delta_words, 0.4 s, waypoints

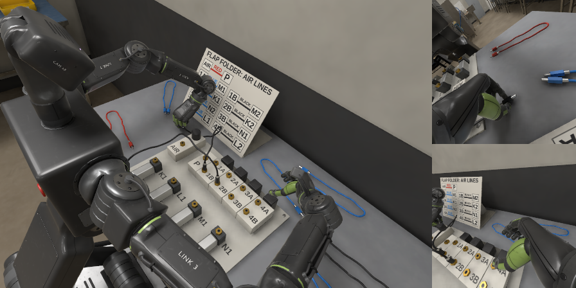R 230 668 497, -52 73 44, 64 -1 76, 60, tips 15 10 125, 21 84 125, 4 85 125, -12 85 122, -28 87 110. L -109 818 918, -7 99 10, 79 0 61, 2, tips 16 -35 124, 16 -59 126, 7 -45 62, -10 -42 56, -22 -42 51. Base. Camera 826, 4 71 70, 100 -6 0

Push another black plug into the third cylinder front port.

R right 0 open 1t500500500i500500500m500500500r500500500 L left 25 down 2 away 13 tipaway 12 cw 1 tipleft 9 close 2t501490497i502510497m500500500r500500500l500500500 B500500500
